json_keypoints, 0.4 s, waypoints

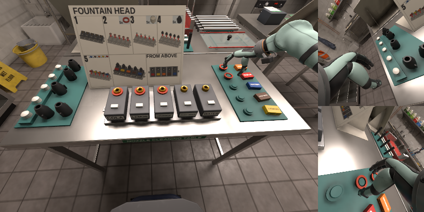R 674 -374 58, 0 0 -100, 81 59 0, 59, tips 13 3 105, 18 75 106, 3 75 105. L 462 482 142, 0 0 -100, -96 -26 0, 42, tips 12 -12 104, 18 -67 105, 4 -67 105. Base. Head -3 37. Camera 225 -5 404, 59 -5 -81, -6 -100 2
{"right": {"points": [673.3, -374.2, 177.5, 641.5, -397.5, 57.5, 705.5, -351.1, 57.6], "thumb": [12.6, 3.2, 104.8], "index": [17.7, 74.7, 105.8], "middle": [3.1, 75.1, 105.2]}, "left": {"points": [461.8, 482.4, 262.4, 432.1, 474.1, 142.4, 492.2, 490.6, 142.5], "thumb": [12.3, -12.2, 104.0], "index": [17.7, -66.9, 105.2], "middle": [3.5, -67.1, 104.8]}, "base": [0.0, 0.0, 0.000], "head": [-0.059, 0.648]}

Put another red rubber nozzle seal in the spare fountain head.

{"right": {"points": [674.3, -373.8, 148.0, 642.5, -397.0, 28.0, 706.5, -350.7, 28.1], "thumb": [12.7, 4.2, 104.8], "index": [17.7, 74.5, 105.8], "middle": [3.1, 75.3, 105.2]}, "left": {"points": [462.2, 482.1, 262.3, 432.4, 473.8, 142.3, 492.5, 490.2, 142.4], "thumb": [12.2, -11.9, 104.0], "index": [17.7, -67.1, 105.2]}}
